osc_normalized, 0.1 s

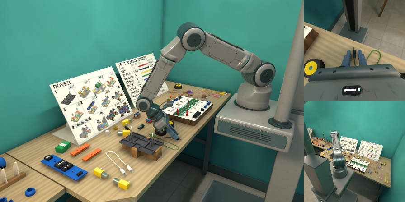R 338 250 26, -60 -32 -73, -46 89 0, 22. Base. Camera -73 1168 609, 47 -80 -38, -85 -52 2

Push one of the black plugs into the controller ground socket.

[0.002, 0.001, -0.016, 0.000, 0.000, 0.000, 0.61, 0.000, 0.000, 0.000]
